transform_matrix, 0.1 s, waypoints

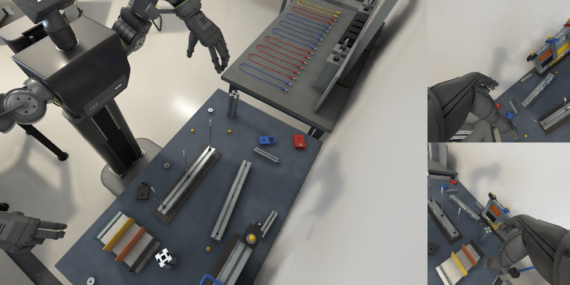R 397 -386 423, -3 17 -98, 95 30 2, 54, tips 13 7 105, 20 73 106, 5 73 105, -9 34 55, -18 33 50. L 471 130 561, 0 0 -100, -100 0 0, 81, tips 13 10 103, 18 -89 104, 3 -90 105, -11 -90 102, -24 -88 86. Base. Camera 752 -269 965, -26 44 -86, 83 55 2
right matrix: -0.301 0.953 -0.032 0.397 0.937 0.302 0.175 -0.386 0.176 0.023 -0.984 0.423; gripper: 0.054; thumb: 0.013 0.007 0.105; index: 0.020 0.073 0.106; middle: 0.005 0.073 0.105; ring: -0.009 0.034 0.055; little: -0.018 0.033 0.050
left matrix: -0.001 -1.000 -0.004 0.471 -1.000 0.001 0.000 0.130 0.000 0.004 -1.000 0.561; gripper: 0.081; thumb: 0.013 0.010 0.103; index: 0.018 -0.089 0.104; middle: 0.003 -0.090 0.105; ring: -0.011 -0.090 0.102; little: -0.024 -0.088 0.086
base: 0.000 0.000 0.000

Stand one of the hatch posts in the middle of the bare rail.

right matrix: -0.346 0.934 -0.083 0.367 0.905 0.356 0.235 -0.435 0.249 0.006 -0.969 0.353; gripper: 0.057; thumb: 0.013 0.004 0.105; index: 0.020 0.074 0.106; middle: 0.005 0.074 0.105; ring: -0.008 0.034 0.056; little: -0.017 0.033 0.050
left matrix: -0.001 -1.000 -0.001 0.470 -1.000 0.001 0.000 0.130 0.000 0.001 -1.000 0.561
